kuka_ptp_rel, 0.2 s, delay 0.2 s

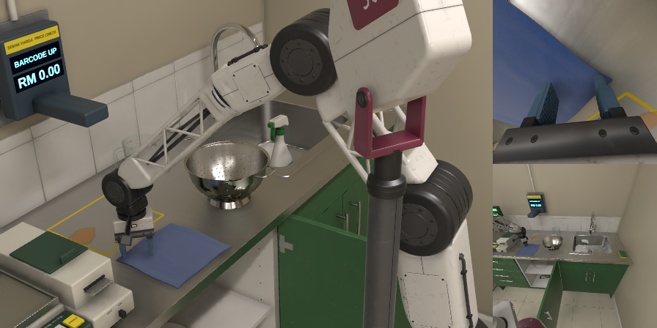R joints -49 12 20 101 0 47 -131, 530 588 938, 0 0 -100, -1 100 0, 54. Camera -933 534 1909, 88 -14 -46, -18 -98 -4

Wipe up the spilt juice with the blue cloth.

PTP_REL {A1 -0.21, A2 0.31, A3 0.00, A4 -0.31, A5 0.00, A6 -0.01, A7 0.21}
GRIP(43.7)
